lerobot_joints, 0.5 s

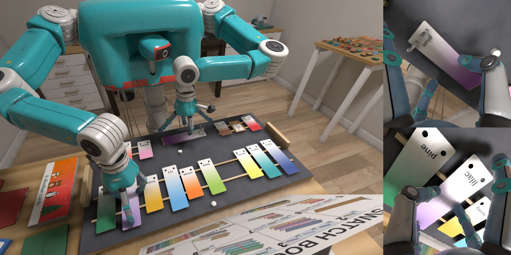R joints 69 33 -67 75 76 -86 -37, 528 -153 41, 0 0 -100, 0 100 0, 30, tips 0 -21 122, 79 0 120, 0 22 123, -79 0 120. L joints 70 32 -71 114 -105 92 94, 345 68 67, 0 0 -100, 100 1 0, 45, tips 0 29 123, 93 0 112, 0 -29 123, -97 0 108. Torso joints 480. Base. Camera 825 -70 495, -72 23 -65, 31 95 -1
{"right_j1.pos": 69.4, "right_j2.pos": 33.4, "right_j3.pos": -66.6, "right_j4.pos": 75.0, "right_j5.pos": 75.8, "right_j6.pos": -86.5, "right_j7.pos": -36.8, "right_grip.pos": 24, "right_thumb_x.pos": 0.0, "right_thumb_y.pos": -21.4, "right_thumb_z.pos": 122.5, "right_index_x.pos": 78.8, "right_index_y.pos": 0.0, "right_index_z.pos": 120.3, "right_middle_x.pos": 0.0, "right_middle_y.pos": 22.4, "right_middle_z.pos": 122.6, "right_ring_x.pos": -78.7, "right_ring_y.pos": 0.0, "right_ring_z.pos": 120.2, "left_j1.pos": 69.8, "left_j2.pos": 31.8, "left_j3.pos": -71.4, "left_j4.pos": 113.8, "left_j5.pos": -105.1, "left_j6.pos": 92.4, "left_j7.pos": 94.3, "left_grip.pos": 36, "left_thumb_x.pos": 0.0, "left_thumb_y.pos": 29.4, "left_thumb_z.pos": 122.7, "left_index_x.pos": 92.5, "left_index_y.pos": 0.0, "left_index_z.pos": 111.8, "left_middle_x.pos": 0.0, "left_middle_y.pos": -29.3, "left_middle_z.pos": 123.4, "left_ring_x.pos": -96.7, "left_ring_y.pos": 0.0, "left_ring_z.pos": 108.1, "t1.pos": 479.5, "forward.pos": 0.0, "left.pos": 0.0, "turn_left.pos": 0.0}

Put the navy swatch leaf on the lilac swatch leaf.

{"right_j1.pos": 72.3, "right_j2.pos": 32.4, "right_j3.pos": -63.5, "right_j4.pos": 83.2, "right_j5.pos": 77.2, "right_j6.pos": -92.9, "right_j7.pos": -13.0, "right_grip.pos": 13, "right_thumb_x.pos": 0.0, "right_thumb_y.pos": -13.3, "right_thumb_z.pos": 119.3, "right_index_x.pos": 75.7, "right_index_y.pos": 0.0, "right_index_z.pos": 122.3, "right_middle_x.pos": 0.0, "right_middle_y.pos": 9.7, "right_middle_z.pos": 117.5, "right_ring_x.pos": -75.6, "right_ring_y.pos": 0.0, "right_ring_z.pos": 121.3, "left_j1.pos": 67.2, "left_j2.pos": 46.0, "left_j3.pos": -63.9, "left_j4.pos": 110.5, "left_j5.pos": -100.8, "left_j6.pos": 93.2, "left_j7.pos": 107.7, "left_grip.pos": 36, "left_thumb_x.pos": 0.0, "left_thumb_y.pos": 29.5, "left_thumb_z.pos": 122.7, "left_index_x.pos": 96.1, "left_index_y.pos": 0.0, "left_index_z.pos": 108.3, "left_middle_x.pos": 0.0, "left_middle_y.pos": -29.2, "left_middle_z.pos": 123.5, "left_ring_x.pos": -96.6, "left_ring_y.pos": 0.0, "left_ring_z.pos": 108.2, "t1.pos": 479.6, "forward.pos": -0.1, "left.pos": 0.0, "turn_left.pos": 0.0}
